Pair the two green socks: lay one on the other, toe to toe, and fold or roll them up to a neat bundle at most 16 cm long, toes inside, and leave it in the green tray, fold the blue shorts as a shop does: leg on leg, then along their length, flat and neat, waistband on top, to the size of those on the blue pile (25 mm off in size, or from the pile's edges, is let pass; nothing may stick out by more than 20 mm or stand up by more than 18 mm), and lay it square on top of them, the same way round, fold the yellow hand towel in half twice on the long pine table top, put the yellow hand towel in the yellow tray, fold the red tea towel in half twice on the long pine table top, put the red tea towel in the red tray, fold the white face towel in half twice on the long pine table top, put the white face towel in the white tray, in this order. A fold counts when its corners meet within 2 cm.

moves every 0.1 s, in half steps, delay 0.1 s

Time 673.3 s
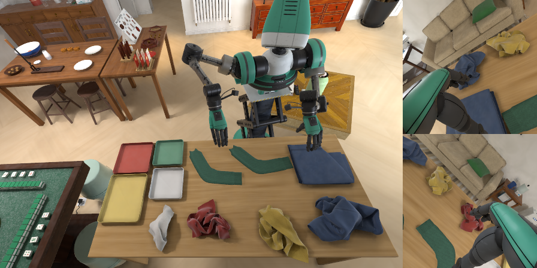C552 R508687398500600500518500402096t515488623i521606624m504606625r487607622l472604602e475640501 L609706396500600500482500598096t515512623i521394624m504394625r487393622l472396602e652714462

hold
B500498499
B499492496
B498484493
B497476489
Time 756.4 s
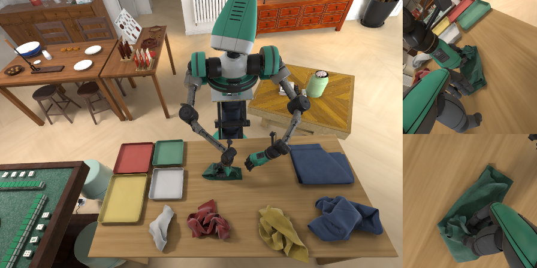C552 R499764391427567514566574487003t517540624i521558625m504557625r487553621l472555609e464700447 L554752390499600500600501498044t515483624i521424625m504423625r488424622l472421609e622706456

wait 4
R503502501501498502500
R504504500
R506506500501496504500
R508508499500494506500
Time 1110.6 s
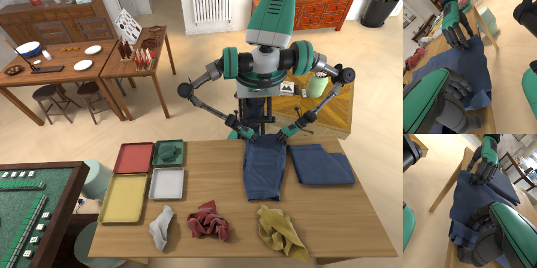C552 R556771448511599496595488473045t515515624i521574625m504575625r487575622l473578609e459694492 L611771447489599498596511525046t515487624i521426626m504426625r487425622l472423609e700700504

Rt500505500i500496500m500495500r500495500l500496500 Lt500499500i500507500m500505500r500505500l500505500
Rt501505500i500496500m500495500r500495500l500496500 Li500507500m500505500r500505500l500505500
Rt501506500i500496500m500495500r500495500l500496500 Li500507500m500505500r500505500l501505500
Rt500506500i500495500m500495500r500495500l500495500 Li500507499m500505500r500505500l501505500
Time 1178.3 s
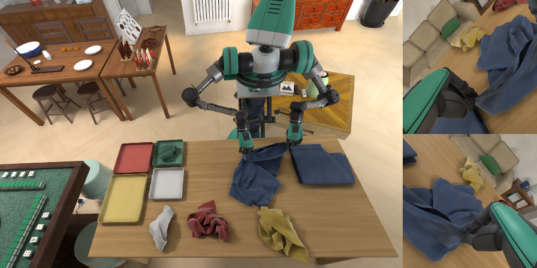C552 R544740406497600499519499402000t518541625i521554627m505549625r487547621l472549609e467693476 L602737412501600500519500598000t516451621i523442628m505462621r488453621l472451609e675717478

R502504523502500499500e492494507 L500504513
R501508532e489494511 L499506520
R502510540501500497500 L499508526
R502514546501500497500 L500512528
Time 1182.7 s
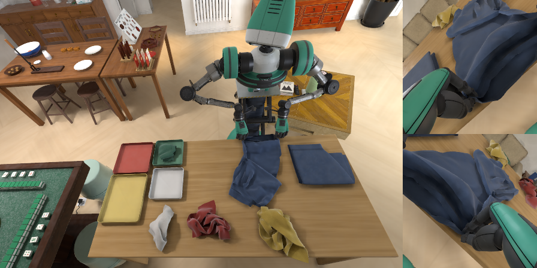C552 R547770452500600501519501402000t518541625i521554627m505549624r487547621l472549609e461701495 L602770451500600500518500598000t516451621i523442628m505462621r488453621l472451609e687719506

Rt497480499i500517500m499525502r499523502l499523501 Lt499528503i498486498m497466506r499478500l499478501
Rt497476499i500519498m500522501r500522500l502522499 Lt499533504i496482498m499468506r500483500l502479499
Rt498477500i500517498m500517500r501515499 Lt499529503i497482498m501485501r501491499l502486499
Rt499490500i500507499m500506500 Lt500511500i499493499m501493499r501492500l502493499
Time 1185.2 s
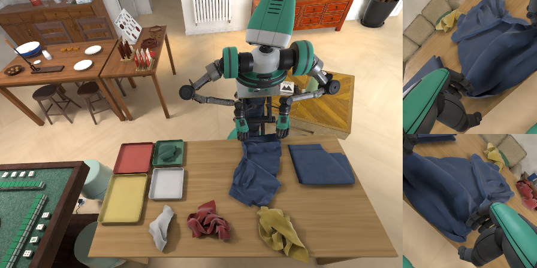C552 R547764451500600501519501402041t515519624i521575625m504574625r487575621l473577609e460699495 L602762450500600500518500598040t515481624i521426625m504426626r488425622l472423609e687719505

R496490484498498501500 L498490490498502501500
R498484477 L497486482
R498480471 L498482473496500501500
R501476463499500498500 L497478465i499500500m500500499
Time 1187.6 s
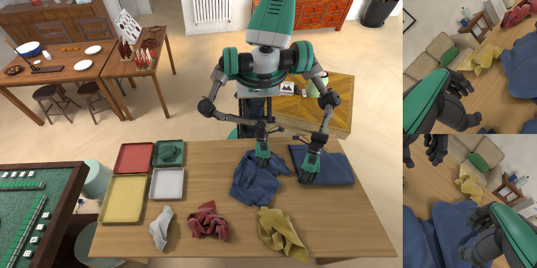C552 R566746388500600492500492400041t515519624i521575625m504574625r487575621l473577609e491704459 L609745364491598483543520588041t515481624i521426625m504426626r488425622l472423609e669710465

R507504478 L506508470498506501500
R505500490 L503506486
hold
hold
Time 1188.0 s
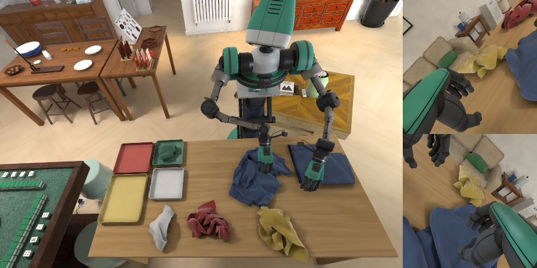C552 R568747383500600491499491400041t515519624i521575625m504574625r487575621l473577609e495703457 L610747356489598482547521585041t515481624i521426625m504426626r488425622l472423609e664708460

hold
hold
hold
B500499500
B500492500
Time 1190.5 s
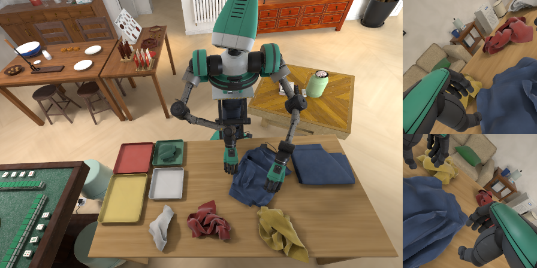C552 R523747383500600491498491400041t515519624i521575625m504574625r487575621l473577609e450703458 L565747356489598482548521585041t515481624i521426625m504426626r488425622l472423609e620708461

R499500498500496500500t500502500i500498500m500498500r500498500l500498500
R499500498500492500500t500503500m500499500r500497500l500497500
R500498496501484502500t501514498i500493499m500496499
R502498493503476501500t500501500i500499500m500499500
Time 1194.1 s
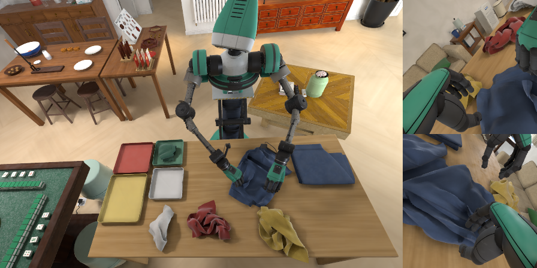C552 R525764374500600500586500449034t515522624i521571626m504571626r487572621l473574609e459701454 L565747356489598482548521585041t515481624i521426625m504426626r488425622l472423609e620708461

R501512502
R501506502
hold
R500500500
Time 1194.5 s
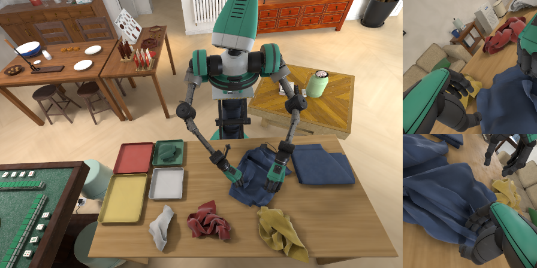C552 R525766374500600500586500449034t515522624i521571626m504571626r487572621l473574609e460702454 L565747356489598482548521585041t515481624i521426625m504426626r488425622l472423609e620708461

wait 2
Rt500505500i500494500m500494500r500495500l500495500
hold
Ri500494500m500494500l500495500
Rt500504500i500494499m500494499r500495500l500495500
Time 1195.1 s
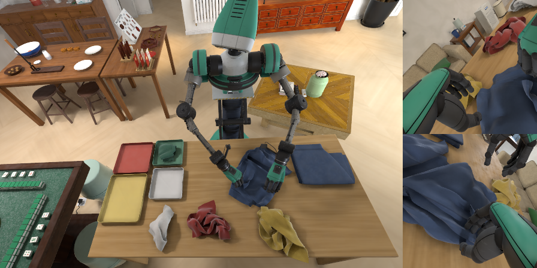C552 R525766374500600500586500449025t515526624i521566626m504566626r487568621l473570609e460702454 L565747356489598482548521585041t515481624i521426625m504426626r488425622l472423609e620708461

Ri500494500m500494500l500495500
Rt500503500i500495500m500494500r500495500l500495500
Rt500504500i500496500m500495500r500495500l500495500
Rt500504500i500494500m500494500r500495500l500495500
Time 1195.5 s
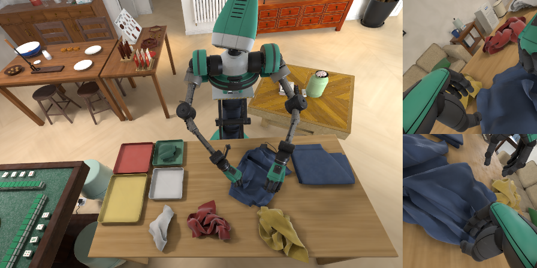C552 R525766374500600500586500449015t515530624i521560626m504560626r487563621l473564609e460702454 L565747356489598482548521585041t515481624i521426625m504426626r488425622l472423609e620708461

Rt500504500m500494500r500495500l500495500
Rt500504500i500495500m500494500r500495500l500495500
Rt500504500i500494499m500494499r500495500l500495500
Rt500504500i500494499m500494499r500495500l500495500
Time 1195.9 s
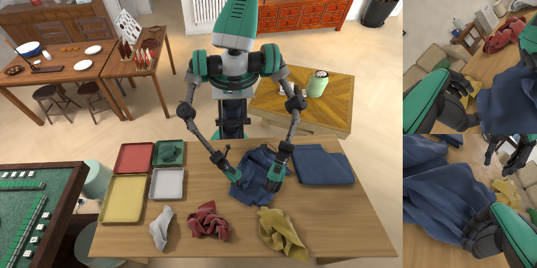C552 R525766374500600500586500449004t515534624i521554626m504553626r487557622l472558609e460702454 L565747356489598482548521585041t515481624i521426625m504426626r488425622l472423609e620708461

Rt500505500m500494500r500495500l500495500
Rt500505500i500496500r500495500l500495500
Rt500506500i500496499r500495500l500495500
Rt500507499r500496500
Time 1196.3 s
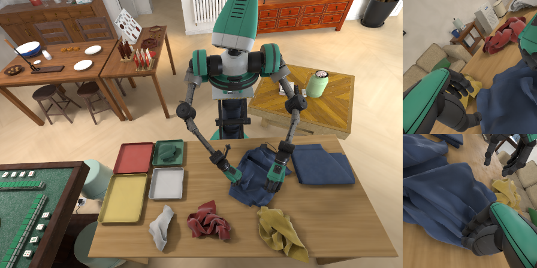C552 R525766374500600500586500449000t515537625i521551626m504548626r487551622l472552609e460702454 L565747356489598482548521585041t515481624i521426625m504426626r488425622l472423609e620708461

Rt500506499i499498500m500498499r500497500
Rt502518494i498491497m501495497
Rt503530486i498484493m501491494
Rt505539480i498479490m501489493
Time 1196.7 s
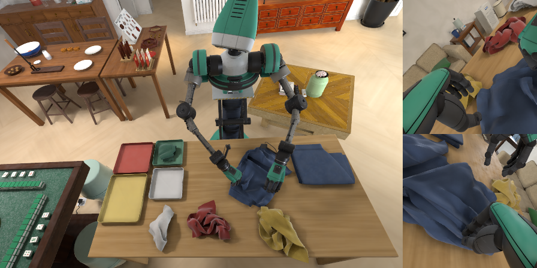C552 R525766374500600500586500449000t514537626i521550626m504548626r487547622l472549609e460702454 L565747356489598482548521585041t515481624i521426625m504426626r488425622l472423609e620708461

hold
hold
hold
hold
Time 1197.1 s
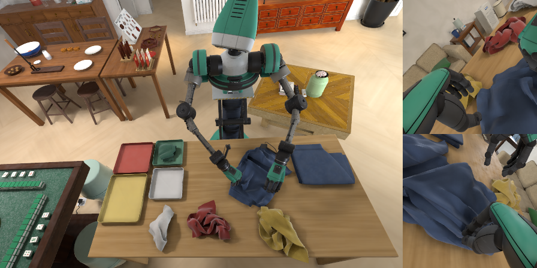C552 R525766374500600500586500449000t515539625i521550625m507548626r487547622l472549609e460702454 L565747356489598482548521585041t515481624i521426625m504426626r488425622l472423609e620708461

R501496502
R501490504
R504482505500502500500
R505474509e484484497
R506466511500504500500
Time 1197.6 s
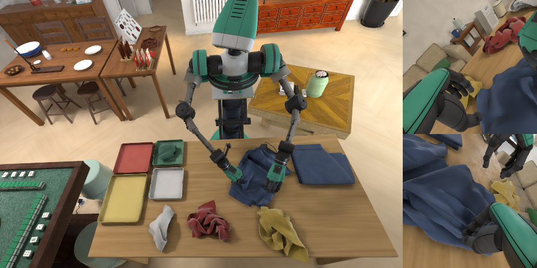C552 R525764375500600500585500448000t515539625i521550625m507548626r487547622l472549609e459702454 L565747356489598482548521585041t515481624i521426625m504426626r488425622l472423609e620708461

R507460512500506500500
R509458514
R509456512500504500500
R509456512500506500500
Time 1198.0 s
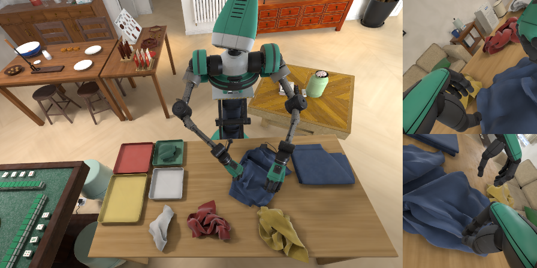C552 R527755378500600500584500445000t515539625i521550625m507548626r487547622l472549609e454698454 L565747356489598482548521585041t515481624i521426625m504426626r488425622l472423609e620708461

R509458512
R507464512502504499500
R508470510502504499500
R505478507
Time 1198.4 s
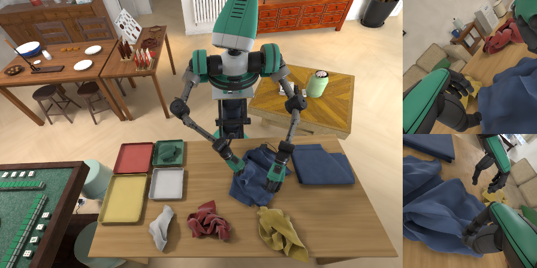C552 R529747380500600500582500442000t515539625i521550625m507548626r487547622l472549609e452696454 L565747356489598482548521585041t515481624i521426625m504426626r488425622l472423609e620708461

R501486504
hold
R500498500
hold
hold
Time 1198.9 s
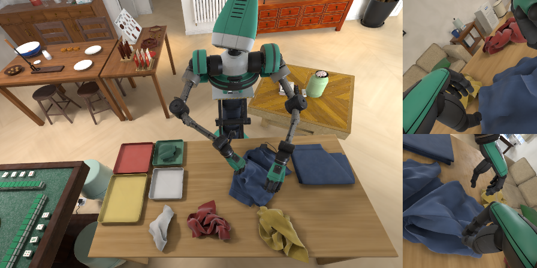C552 R529745381500600500581500442000t515539625i521550625m507548626r487547622l472549609e451695454 L565747356489598482548521585041t515481624i521426625m504426626r488425622l472423609e620708461

R502494506500502500500 L503494501
R505490509 L504488500
R508482516500504500500 L508478499498500501500
R514474525500506500500 L510470498496500501500
R518466532500508500500 L515460499496500501500
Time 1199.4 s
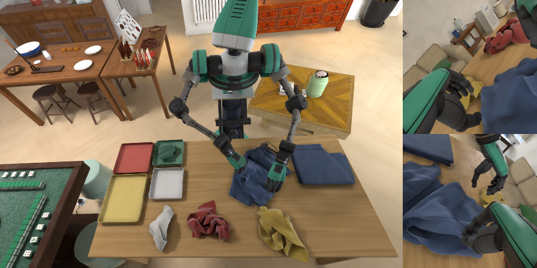C552 R530743382500600500580500440000t515539625i521550625m507548626r487547622l472549609e450694454 L566745356489598481548522585041t515481624i521426625m504426626r488425622l472423609e621708461

R520462537500510500500 L516456498496498501500
R522464541500510500500 L515458499
R522472543501510502500 L513466500497500503500
R522478543501512502500e494488500 L511474500
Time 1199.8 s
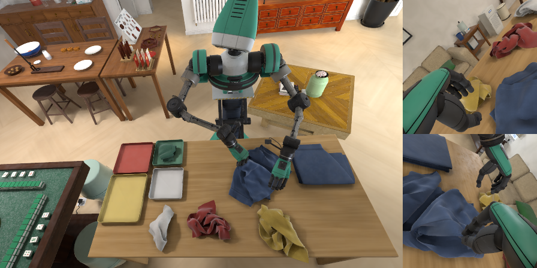C552 R534736390500600500576500435000t515539625i521550626m507548626r487547622l472549609e447692455 L569736356489597479547524585041t515481624i521426625m504426626r488425622l472423609e624706461

R521484545500514500500 L508482499498500501500
R520490548500514500500 L504488500
R518498549502514499500
R519500551502514499500 L499502503
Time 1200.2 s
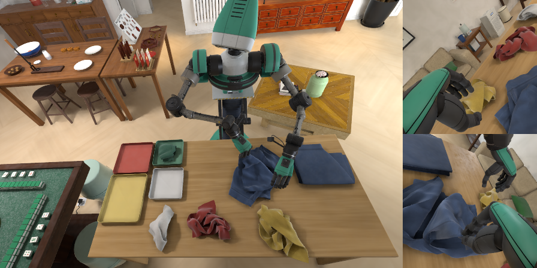C552 R539732399500600500569500428000t515539625i521550626m507548626r487547622l472549609e446691455 L571732356487597477547526584041t515481624i521426625m504426626r488425622l472423609e625705461

R520502552500516500500 L497504503
R519502557500518500500 L497504503
R517502558501518502500 L498504505
R517502556501516502500 L498506505
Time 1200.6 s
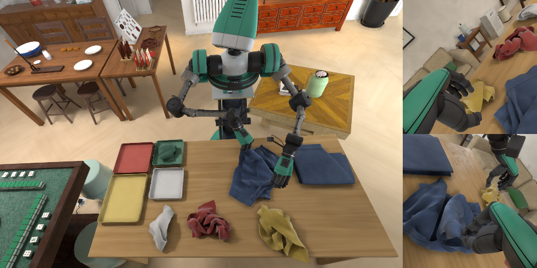C552 R543733410500600500560500420000t515539625i521550626m507548626r487547622l472549609e447694456 L570733356487597477547526584041t515481624i521426625m504426626r488425622l472423609e625705462

R515502552500516500500e511506496 L497506503
R514504550502516499500 L496508501
R514506548503514501500 L494508502
R513512546501512502500 L494510502
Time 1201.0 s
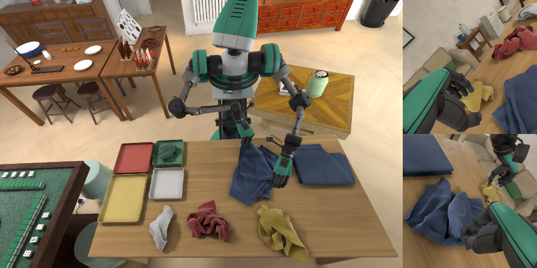C552 R546733422500600500550500413000t515539625i521550626m507548626r487547622l472549609e449695455 L570734357487597477547526584041t515481624i521426625m504426626r488425622l472423609e625706462

R512518544500512500500 L493510503502500499500
R512528543500512500500 L490514502
R512534543500510500500 L487514500504500499500
R512538543500510500500 L487518499
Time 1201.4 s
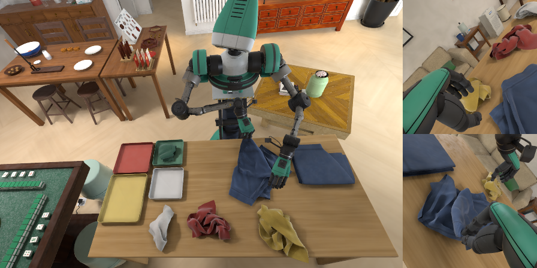C552 R549737431500600500541500409000t515539625i521550626m507548626r487547622l472549609e453700456 L568737357488597478547525585041t515481624i521426625m504426626r488425622l472423609e624707462

R510542539500510500500 L489516498503500497500
R510540533501508502500e517520504 L489516500503500497500
R508534527501506502500e514514503 L489512500
R505524519500504500500 L494508500502500499500
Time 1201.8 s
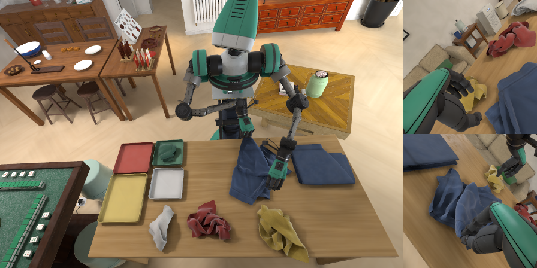C552 R551746439500600500535500406000t515539625i521550626m507548626r487547622l472549609e457705457 L566741357489598481547522585041t515481624i521426625m504426626r488425622l472423609e622707461

R502514512 L496506501
R500506504500502500500
hold
hold
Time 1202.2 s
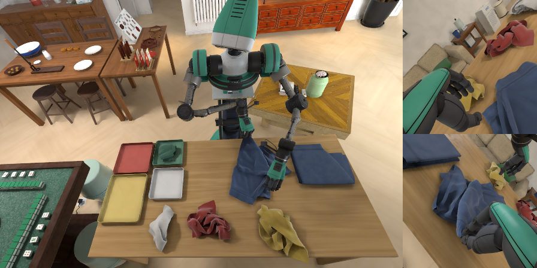C552 R552750442500600500533500406000t515539625i521550626m507548626r487547622l472549609e458707458 L565742357490598482547521585041t515481624i521426625m504426626r488425622l472423609e621707460

hold
R501500502 L497500499t500498500i500502500m500502500r500502500l500502500
R501504502 L492502496502500499500t500496500
R501510504 L484506491t501490498i500505499m500503499
R500514504 L478510487502500499500t500498500i500501500
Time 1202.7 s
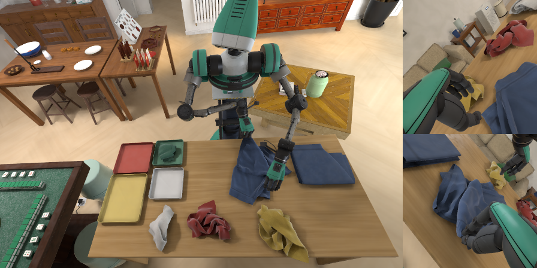C552 R552750442500600500533500406000t515539625i521550626m507548626r487547622l472549609e458707458 L563743356490598482548520586037t515479624i521428625m504427626r488427622l472425609e620707460

R500516506 L473514485503500497500t500501500m501500500
R502520506 L468516482503500497500m500499500
R503522507 L465516481503500497500i500499500
R503522507 L465514481504500499500
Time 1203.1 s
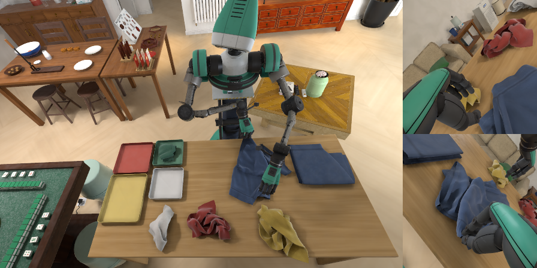C552 R552755443500600500533501406000t515539625i521550626m507548626r487547622l472549609e458709459 L557746353491598485548518586035t515478624i521429625m504428625r488427622l472425609e613706456

R503522507 L464514479504500499500
R501522508 L464516479503500497500
R501520508 L465516481503498497500
R501520508 L466516483503498497500
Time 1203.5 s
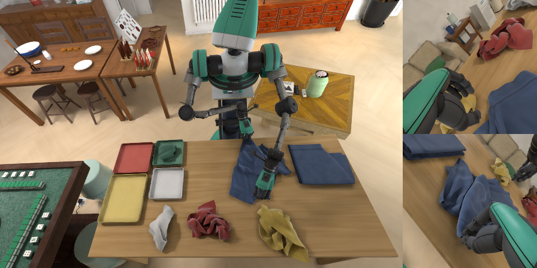C552 R553759445500600500533500406000t515539625i521550626m507548626r487547622l472549609e459711460 L550750349493599488548514587036t515478624i521428625m504427625r488427622l472425609e603704452

R503518507e503502501 L470512481504500499500
R502514506 L475510486
R501508504 L484508491501500497500
R500506504 L490506495
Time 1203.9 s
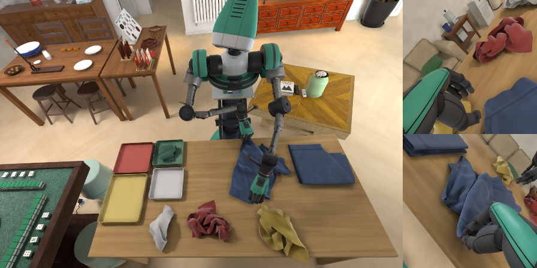C552 R553763446500600500533500406000t515539625i521550626m507548626r487547622l472549609e459712461 L544753345494599491548511587036t515478624i521428625m504427625r488427622l472425609e591699448

R501502502
hold
hold
hold
Rt504532484i498484493m498491495r500503501l499503501
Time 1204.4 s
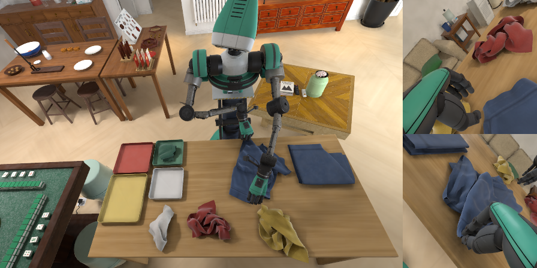C552 R553763446500600500533500406000t515539625i521550626m507548626r487547622l472549609e459712461 L543753345495599491548511587036t515478624i521428625m504427625r488427622l472425609e589698448

Rt501509495i500504500m497507499r499516502l497514502
Rt499480500i500526501m498529501r498531501l499528502
Rt499470500i500530501m499534500r500531500l500532500
Rt500466500i499526499m499528499r501519499
Rt500482499i499515498r502511498l502509498
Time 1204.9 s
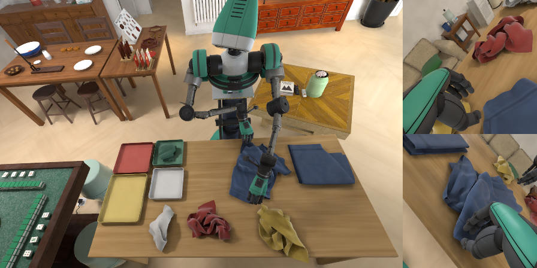C552 R553763446500600500533500406029t515527625i522570627m505571627r486573623l470574612e459712461 L543753345495599490548511587036t515478624i521428625m504427625r488427622l472425609e589698448

Rr501506499l502505498
hold
hold
hold
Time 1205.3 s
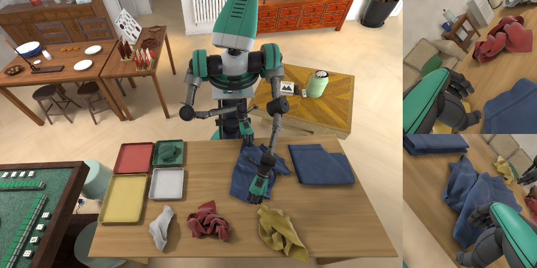C552 R553763446500600500533500406061t515509624i521584625m504584625r488585622l473586609e459712461 L543753345495599490548511587036t515478624i521428625m504427625r488427622l472425609e589698448

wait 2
R497496503
R493492505500502500500
R488484509500504500500
R483478513500506500500
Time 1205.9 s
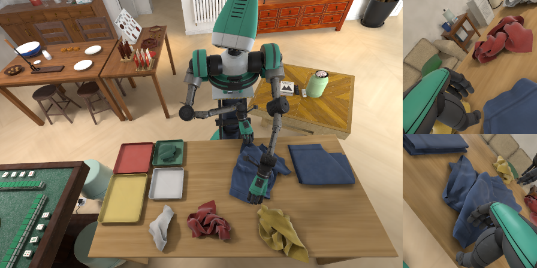C552 R553763446500600500532500405061t515509624i521585625m504584625r488585622l473587609e459712461 L543753345495599490548511587036t515478624i521428625m504427625r488427622l472425609e589698448

R479474512500506500500
R474470510500508500500
R471468509500508500500
R470470505500508500500
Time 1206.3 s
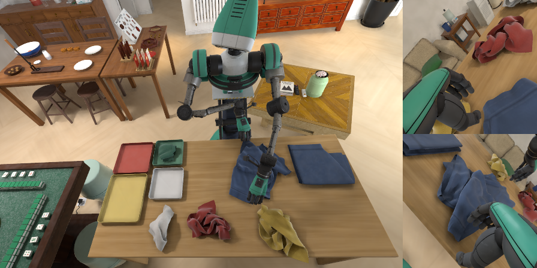C552 R548757449500600500528500404061t515509624i521585625m504584625r488585622l473587609e456712462 L543753345495599490548511587036t515478624i521428625m504427625r488427622l472425609e589698448

R470474499500506500500e478486498
R469474492501506502500e476482498
R467476491501506502500e475484503
R464476490500508500500e470484507
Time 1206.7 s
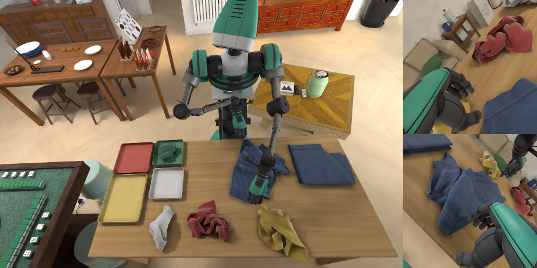C552 R542752449500600500523500403061t515509624i521585625m504584625r488585622l473587609e451709462 L543753345495599491548511587036t515478624i521428625m504427625r488427622l472425609e589698448

R463478486500506500500
R464478484500506500500
R468484482
R474488486500504500500
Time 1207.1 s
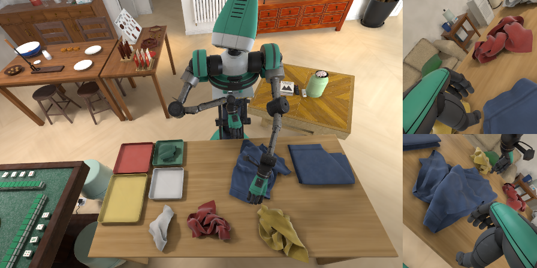C552 R534747446500600500518500402061t515509624i521585625m504584625r488585622l473587609e444705464 L543753345495599490548511587036t515478624i521428625m504427625r488427622l472425609e589698448

R481490488
R488494492
hold
hold
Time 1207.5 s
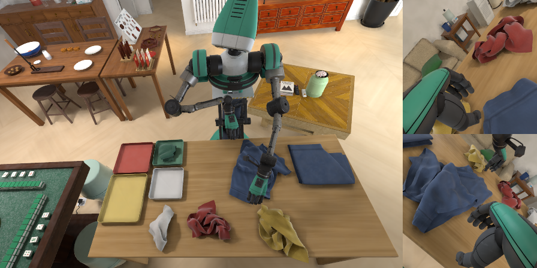C552 R530745443500600500516500401061t515509624i521585625m504584625r488585622l473587609e439703466 L543753345495599490548511587036t515478624i521428625m504427625r488427622l472425609e589698448

hold
hold
L498498505 B503501500
L496498512 B506501500
L497502514 B508502500
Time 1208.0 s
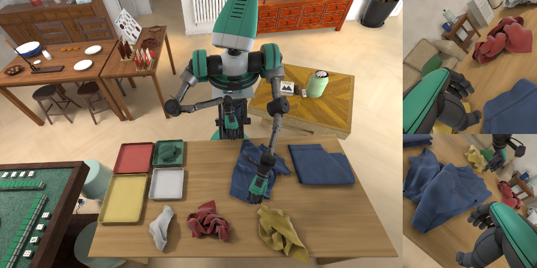C552 R530744443500600500516500401061t515509624i521585625m504584625r488585622l473587609e439703465 L543752345495599490548511587036t515478624i521428625m504427625r488427622l472425609e589698447

L496504518 B510503501
L492500524 B512503501
L493500528 B513503501
L490500529 B514504500
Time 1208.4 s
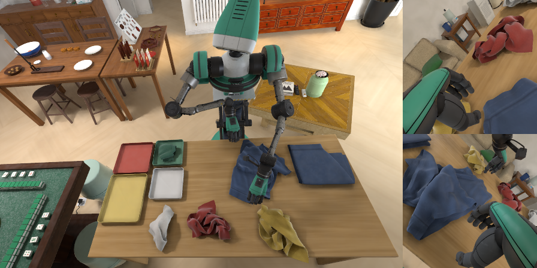C552 R531745438500600500517500401061t515509624i521585625m504584625r488585622l473587609e441703461 L543753345495599490548511587036t515478624i521428625m504427625r488427622l472425609e596702445

L490500529 B515504500
R500500500 L493500526 B514503501
L492500524 B513503501
L492500524e517506506 B512503500
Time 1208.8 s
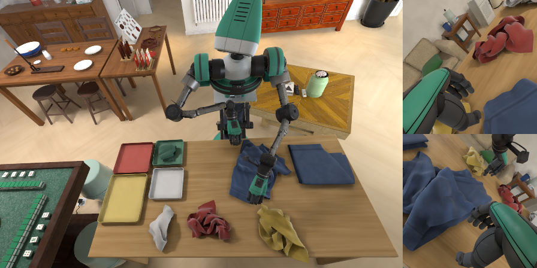C552 R533745432500600500517500401061t515509624i521585625m504584625r488585622l473587609e442703455 L543753345495599490548511587036t515478624i521428625m504427625r488427622l472425609e602707442

L493498522 B510503500
L497498514 B507502500
L497498510 B505501500
hold
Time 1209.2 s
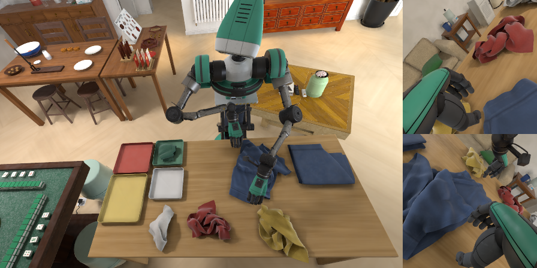C552 R534745428500600500517500401061t515509624i521585625m504584625r488585622l473587609e443703451 L543753345495599490548511587036t515478624i521428625m504427625r488427622l472425609e606708439

hold
hold
hold
hold
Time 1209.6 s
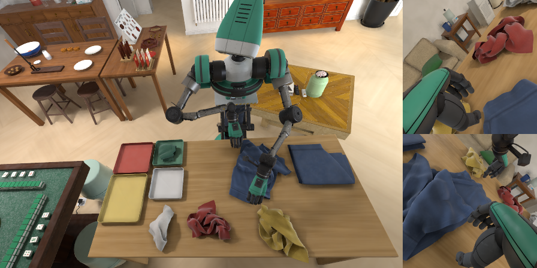C552 R533745428500600500517500401061t515509624i521585625m504584625r488585622l473587609e443703450 L543753345495599490548511587036t515478624i521428625m504427625r488427622l472425609e606708439

hold
L500500500
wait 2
L500504500
L499510498
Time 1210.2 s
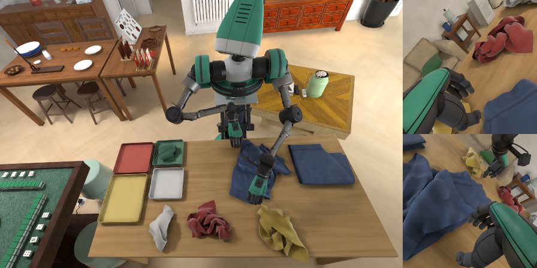C552 R533745428500600500517500401061t515509624i521585625m504584625r488585622l473587609e443703450 L543753345495599490548511587036t515478624i521428625m504427625r488427622l472425609e606708439

L497520499
L497526497
L496534495
L498538494
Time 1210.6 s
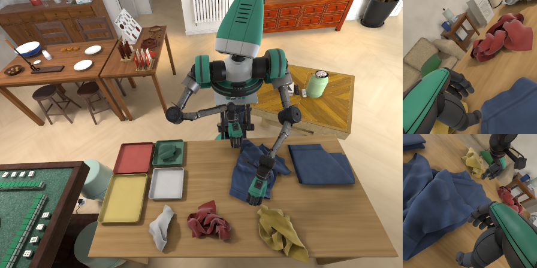C552 R533745428500600500517500401061t515509624i521585625m504584625r488585622l473587609e443703450 L542757344495599491548511587036t515478624i521428625m504427625r488427622l472425609e605709439

L499538496
L499534498
L500530500
L500526500
